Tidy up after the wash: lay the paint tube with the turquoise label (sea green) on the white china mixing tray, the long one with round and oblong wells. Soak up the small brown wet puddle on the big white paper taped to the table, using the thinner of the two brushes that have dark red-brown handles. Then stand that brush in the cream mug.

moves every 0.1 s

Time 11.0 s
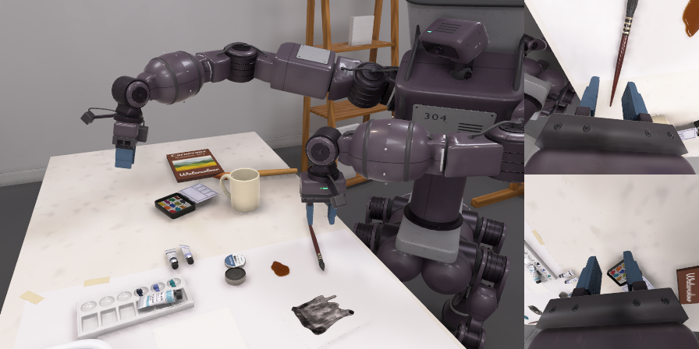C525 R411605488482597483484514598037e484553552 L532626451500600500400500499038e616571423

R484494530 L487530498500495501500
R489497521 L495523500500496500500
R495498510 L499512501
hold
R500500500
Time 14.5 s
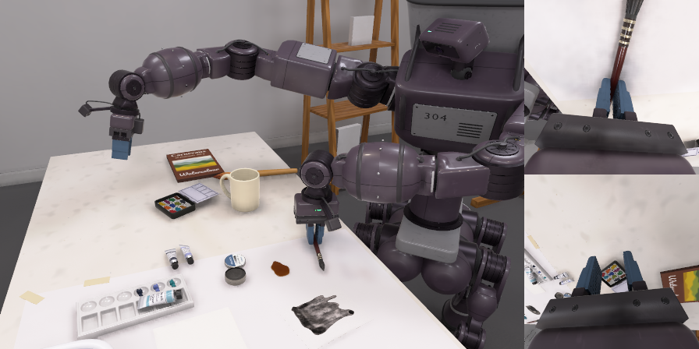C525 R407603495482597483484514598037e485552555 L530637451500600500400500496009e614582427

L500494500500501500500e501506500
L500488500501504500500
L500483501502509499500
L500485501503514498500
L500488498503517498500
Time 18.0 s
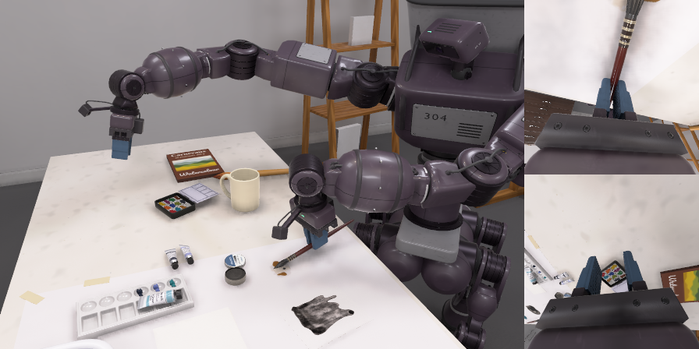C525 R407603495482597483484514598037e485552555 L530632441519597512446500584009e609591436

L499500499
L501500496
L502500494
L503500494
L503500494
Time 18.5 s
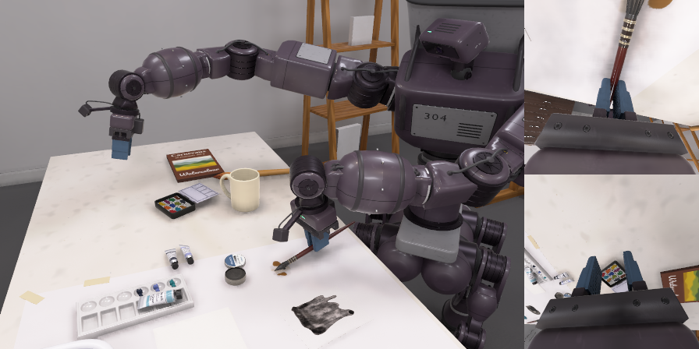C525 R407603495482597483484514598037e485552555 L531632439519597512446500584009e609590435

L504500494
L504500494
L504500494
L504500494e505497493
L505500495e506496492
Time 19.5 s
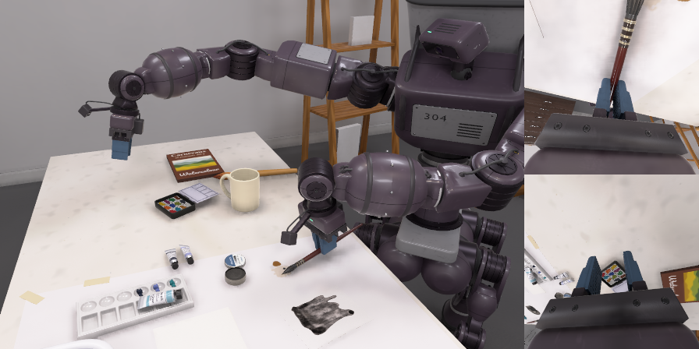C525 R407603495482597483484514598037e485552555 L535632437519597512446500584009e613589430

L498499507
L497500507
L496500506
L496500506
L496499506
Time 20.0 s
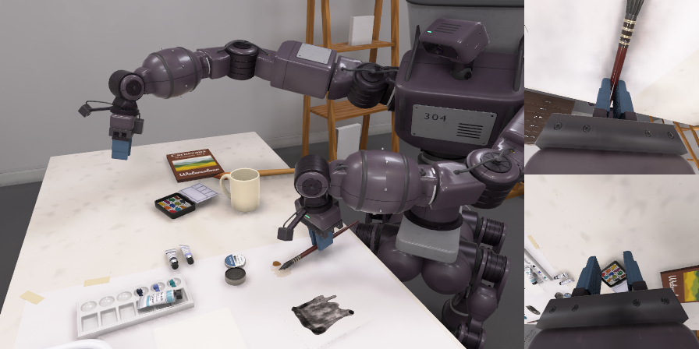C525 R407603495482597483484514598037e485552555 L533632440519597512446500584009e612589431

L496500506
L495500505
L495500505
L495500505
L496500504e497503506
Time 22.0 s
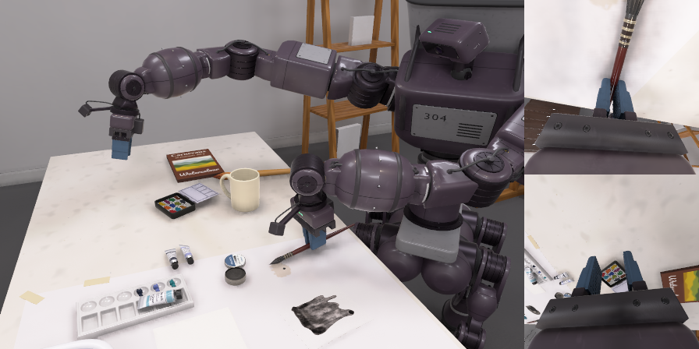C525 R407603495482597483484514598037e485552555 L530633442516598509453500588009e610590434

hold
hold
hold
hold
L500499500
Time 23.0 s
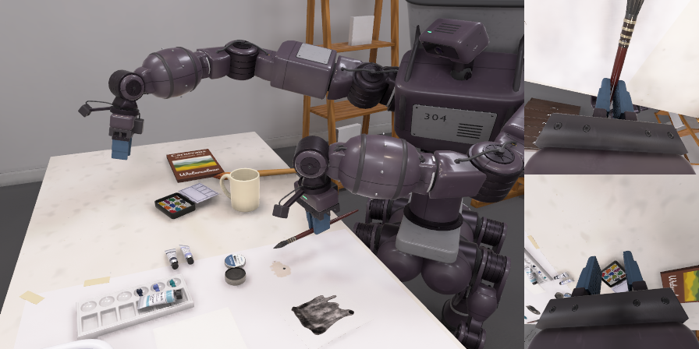C525 R407603495482597483484514598037e485552555 L532623445515599508453500589009e611585430

L509481509e506485490
L505491505
L502497501
hold
hold
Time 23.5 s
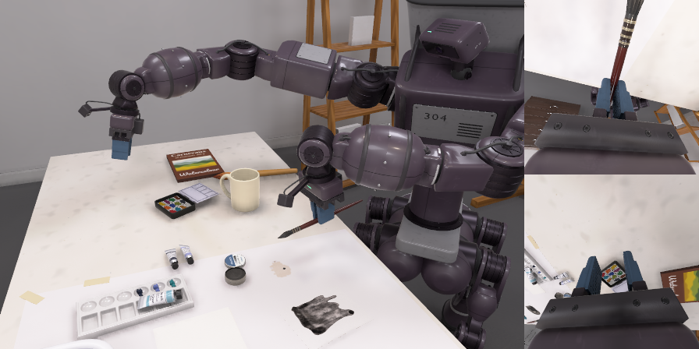C525 R407603495482597483484514598037e485552555 L534620447516598509453500588009e613581428

L498498503503498500500
L496495505506495500500
L494493508508492500500
L494492509510491499500
L493491511513489499500
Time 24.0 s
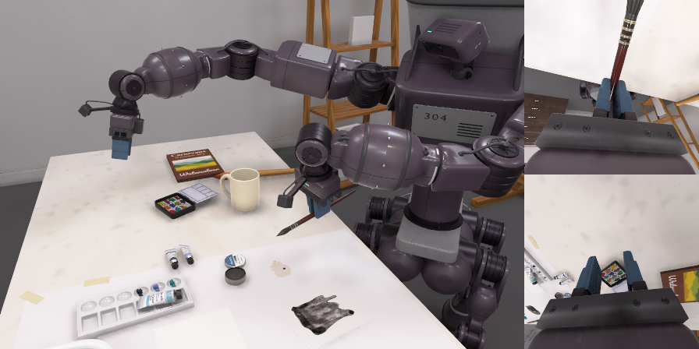C525 R407603495482597483484514598037e485552555 L532617450515596523444490582009e612582429

L491489512515488499500
L490488513515487499500
L490488513515487499500
L490488514515487500500
L490487514515487500500
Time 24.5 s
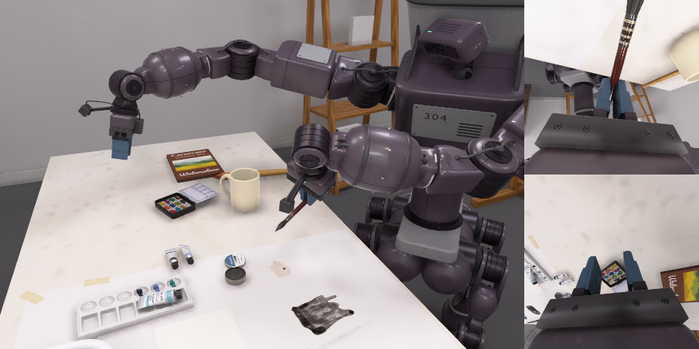C525 R407603495482597483484514598037e485552555 L527610457508586550427471562009e610584432

L489487513516486499500
L489487513516486499500
L489487512516487499500
L490487513515487499500
L489487512515487499500
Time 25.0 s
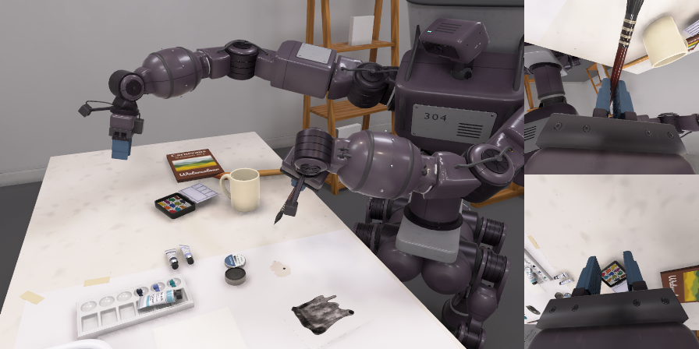C525 R407603495482597483484514598037e485552555 L522604463497571570415461536009e609588434

L489487512516487499500
L489486512516487499500
L489487512515486499500
L489486512515486500500
L489487511516487500500
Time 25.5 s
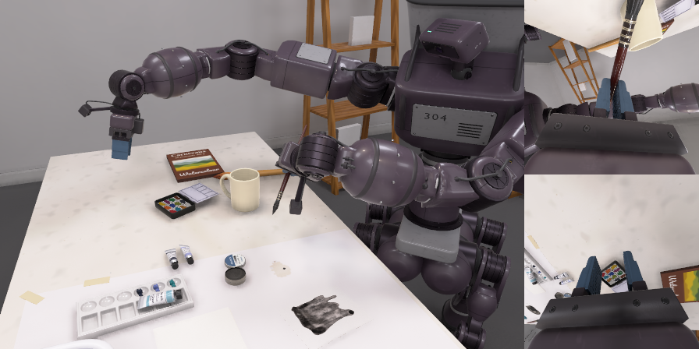C525 R407603495482597483484514598037e485552555 L516597470478548585410457501009e611594435

L489487511516487499500
L488486511516487499500
L489486510515486499500
L489486510515486500500
L489487510515487500500
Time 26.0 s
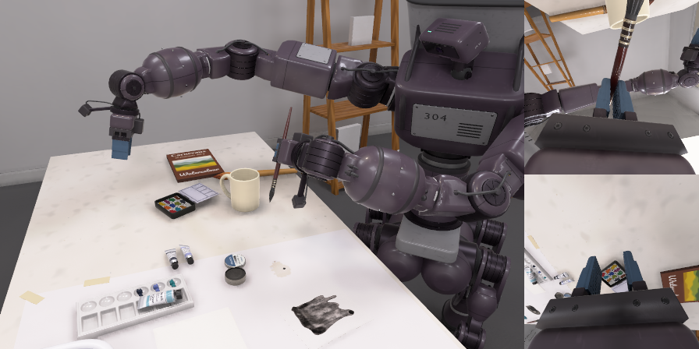C525 R407603495482597483484514598037e485552555 L511589475458525587412463469009e613603437

L488487510516487499500
L488486510516487499500
L489487509516486499500
L489486509515486500500
L489486509515487500500
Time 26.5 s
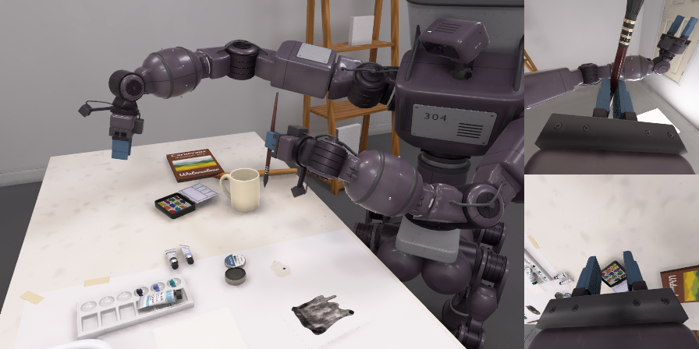C525 R407603495482597483484514598037e485552555 L505582480439503579422478441009e615612442

L489486509515487499500e501516515
L490487508515487499500e501515514
L491488507514488500500e502509507
L492490505512490500500e503502499
L494492504510492500500e502500498
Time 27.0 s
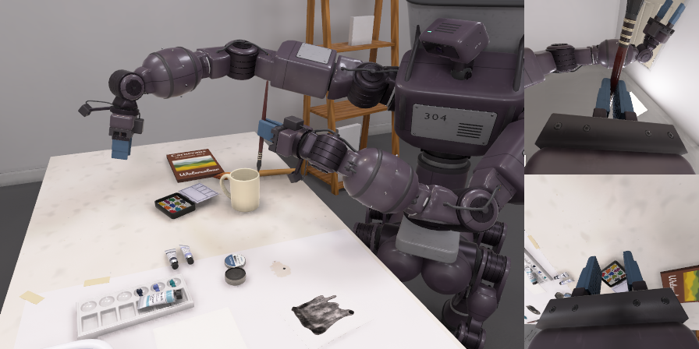C525 R407603495482597483484514598037e485552555 L500576484424487564436495423009e615617446

L495494504508493499500e500501500
L497497503
hold
hold
hold
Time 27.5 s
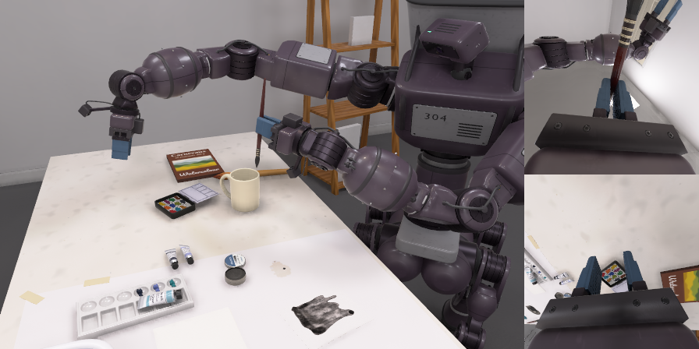C525 R407603495482597483484514598037e485552555 L499575485421484560440500420009e615617446

hold
Le502492489
Le503484479
L500499499e504479475
Le503479478
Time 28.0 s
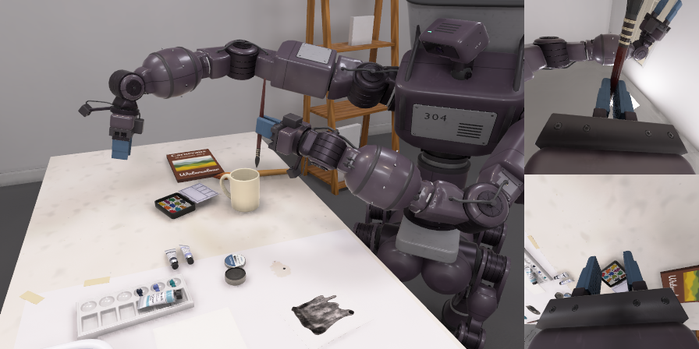C525 R407603495482597483484514598037e485552555 L499575485421484560440500420009e616612440

Le502480481
L500499499e502481483
Le501482486
Le501483488
L500500500e501485490
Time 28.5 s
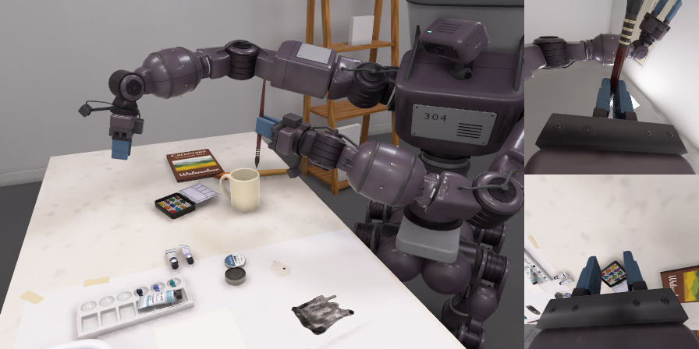C525 R407603495482597483484514598037e485552555 L499575484421484560440500420009e617602432

Le501486491
Le501487492
Le500487493
Le500488494
Le500489495
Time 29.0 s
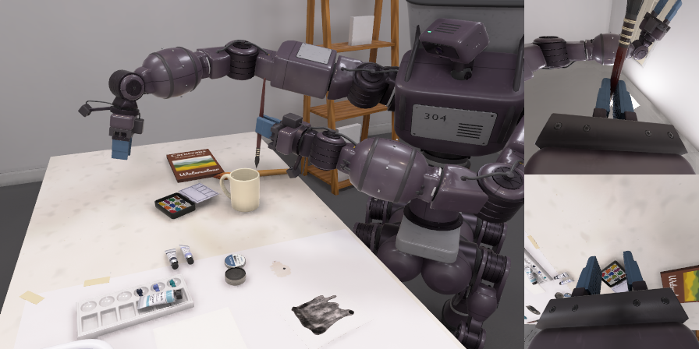C525 R407603495482597483484514598037e485552555 L499575485421484560439500420009e617596428

Le500489496
Le500489496
L500500500e500490496
Le500491496
hold
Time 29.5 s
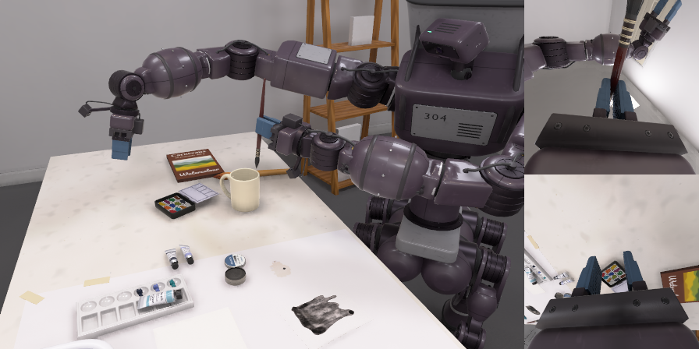C525 R407603495482597483484514598037e485552555 L499575484421484560439500420009e617591426

hold
hold
hold
hold
L495503503500499501500
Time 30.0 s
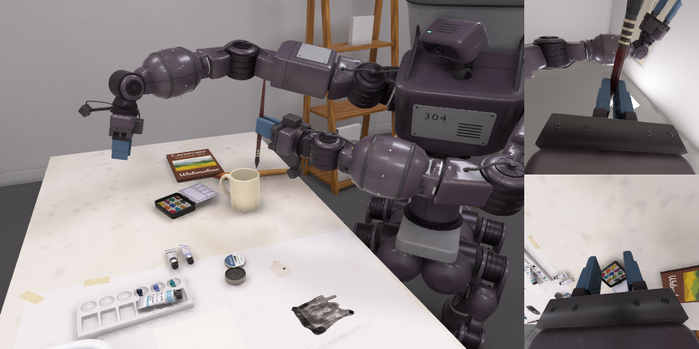C525 R407603495482597483484514598037e485552555 L499575484421484560439500420009e617590426

L491507507501499502500
L488516510502499502500e491517518
L488524509
L492531506501499501500
L497534503
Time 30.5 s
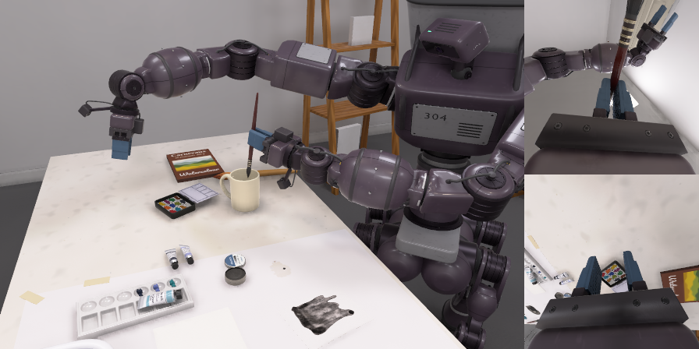C525 R407603495482597483484514598037e485552555 L494586488421480558441500419009e614598434

L500535500
L501534500
L500532500
L500528501
L500520501
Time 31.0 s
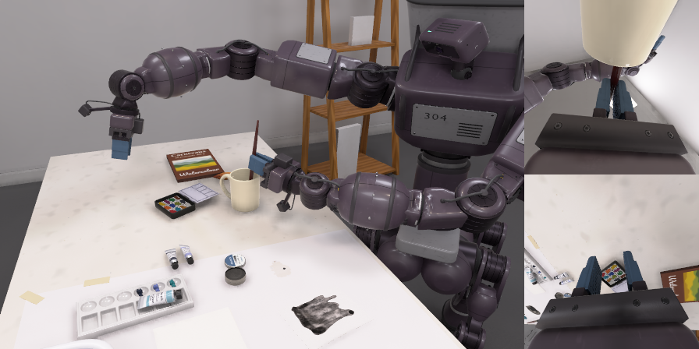C525 R407603495482597483484514598037e485552555 L494602488421480558441500419009e615610440

L500513500
L500506500
hold
L500500500
hold
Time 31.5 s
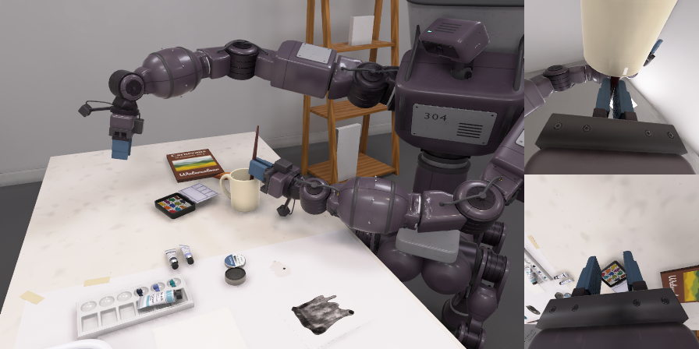C525 R407603495482597483484514598037e485552555 L494604488421480558441500419009e616612441

L500500500500500500536
hold
hold
hold
hold
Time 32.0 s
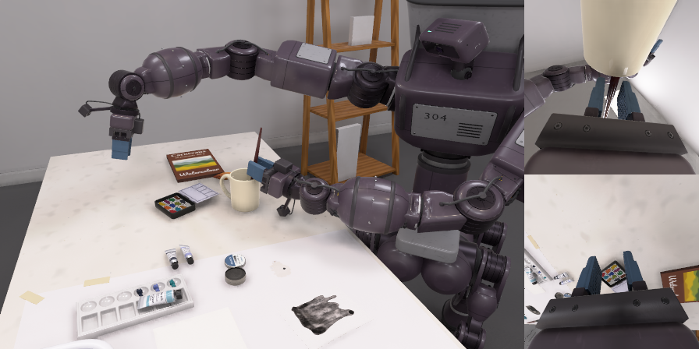C525 R407603495482597483484514598037e485552555 L494604488421480558441500419030e616612441

hold
hold
hold
L501500499
L505499497
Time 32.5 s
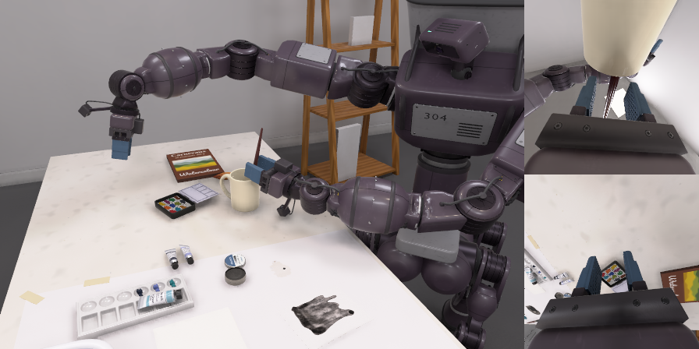C525 R407603495482597483484514598037e485552555 L494604488421480558441500419045e616612441

L510498493500500500508
L518495487
L525492481500500500517
L532488477
L534485475500500500510
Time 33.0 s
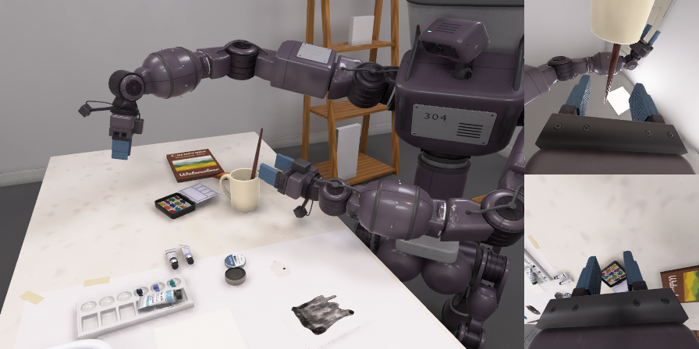C525 R407603495482597483484514598037e485552555 L506600480421480557441500419067e625612430

L532484477e529489467
L528485480e525488472
L521488486e519491481
L514492490e513496489
hold
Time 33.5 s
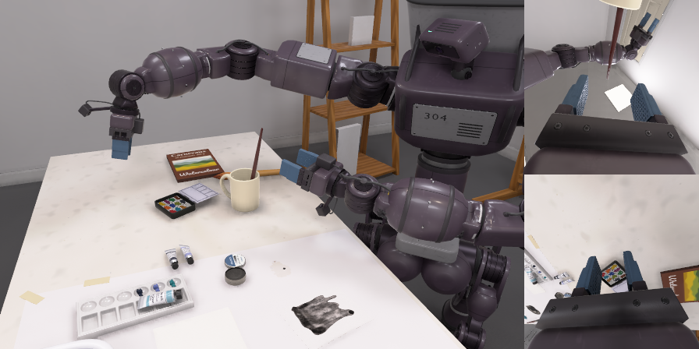C525 R407603495482597483484514598037e485552555 L517594472421480557441500419068e637608418

L502499498500500500503
hold
hold
hold
hold
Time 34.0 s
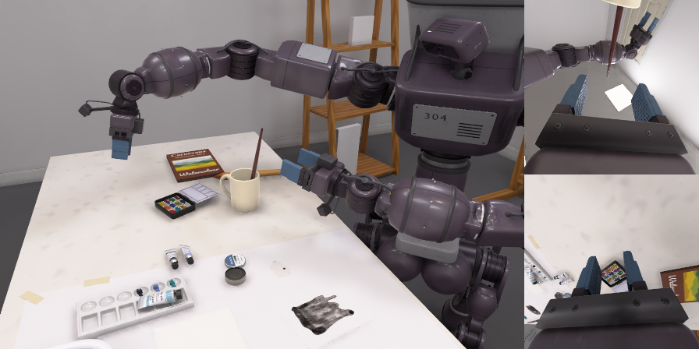C525 R407603495482597483484514598037e485552555 L517594471421480557441500419071e637608418

hold
hold
hold
hold
hold
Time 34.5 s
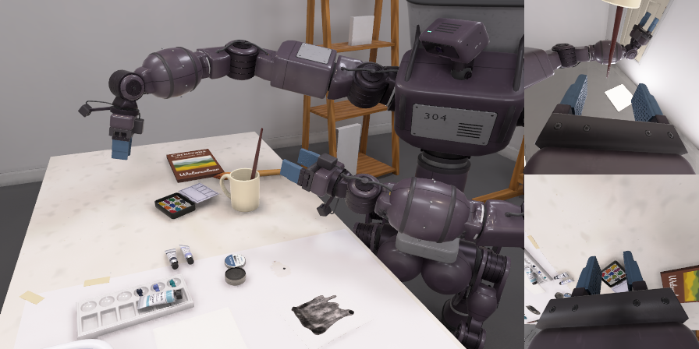C525 R407603495482597483484514598037e485552555 L517594471421480557441500419071e637608418

hold
hold
hold
hold
hold
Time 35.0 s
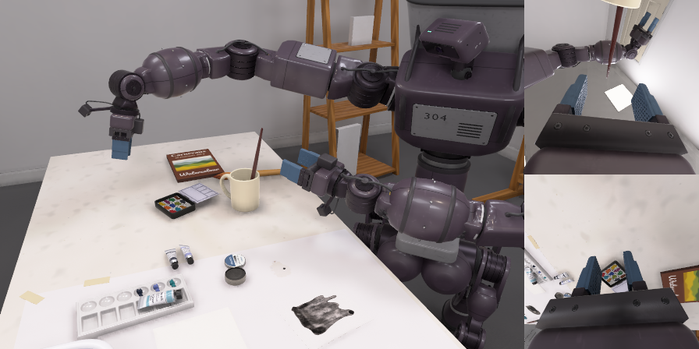C525 R407603495482597483484514598037e485552555 L517594471421480557441500419071e637608418

hold
hold
hold
hold
hold
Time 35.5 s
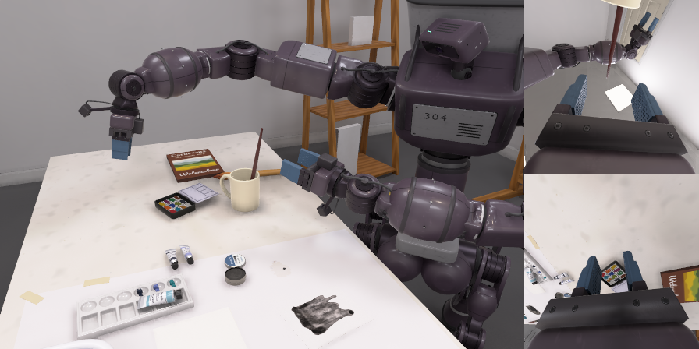C525 R407603495482597483484514598037e485552555 L517594471421480557441500419071e637608418

done
